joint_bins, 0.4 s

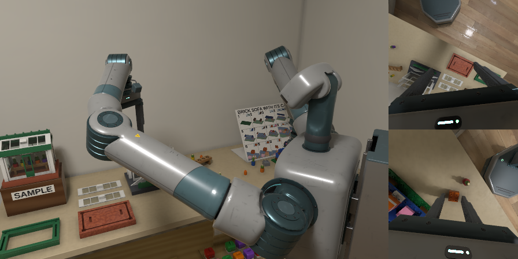R joints 136 31 121 124 -109 -26 -139, 257 -625 827, 0 0 -100, -15 99 0, 51. L joints 112 16 -83 67 105 -110 55, 668 82 1164, 0 0 -100, 0 100 0, 128. Torso joints 627. Base. Camera -84 763 1561, 53 -77 -35, -83 -55 -2

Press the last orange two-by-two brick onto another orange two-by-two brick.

127 130 130 127 130 130 127 103 128 128 128 128 128 128 128 255 128 128 128 128
